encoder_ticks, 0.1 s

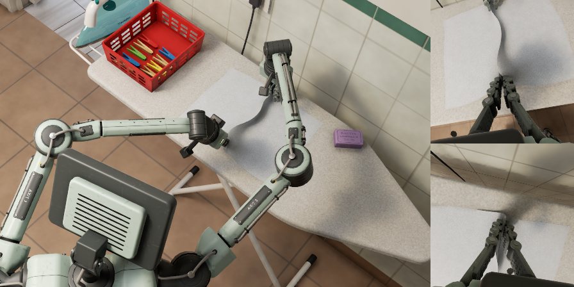R joints 116 52 -117 57 99 -87 47, 658 -519 901, 12 -13 -98, -71 -70 0, 3. L joints 112 -19 -97 70 -87 62 -132, 503 -346 909, 36 -36 -86, -71 -70 0, 5. Torso joints 266. Camera -446 -124 2397, 53 -11 -84, -10 -99 7
3364,2637,716,2692,3175,1063,2585,3,3327,1826,943,2843,1054,2756,546,5,266

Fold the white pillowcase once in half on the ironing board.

3364,2636,716,2691,3175,1064,2584,0,3325,1826,941,2842,1054,2755,546,0,266
